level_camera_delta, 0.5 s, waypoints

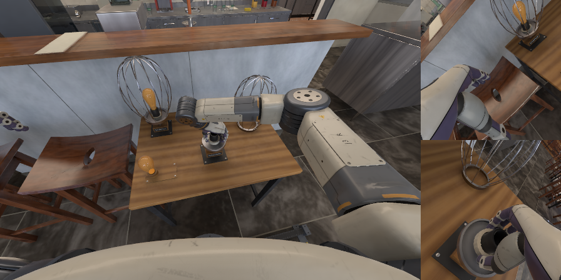R 16 486 408, -1 100 0, 92 1 40, 47, tips 15 14 124, 22 76 125, 4 77 125, -13 68 121, -27 71 109. L -501 267 200, 0 100 0, 2 0 -100, 96, tips 15 12 123, 21 -106 124, 4 -106 125, -13 -107 122, -28 -104 102. Base. Head -1 51. Camera 603, 0 78 63, 100 0 0

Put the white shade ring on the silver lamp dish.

R504500497500625500485t500524495i499487499m499490498r500499500l500500500 L500500500500500500500 B500500500
